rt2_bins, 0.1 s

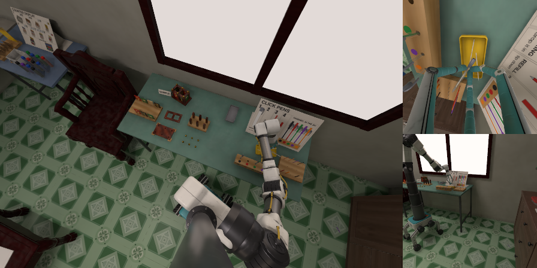R 596 -117 835, 1 -30 -96, 100 3 0, 5, tips 0 -16 199, 5 3 199, -4 2 199. Base. Head 39 69. Camera 20 31 2039, 28 23 -93, 63 -78 0

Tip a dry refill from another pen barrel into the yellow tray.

0 128 128 128 128 128 128 255 128 128 128 128 128 128 128 128 128 128 128 128 128 128
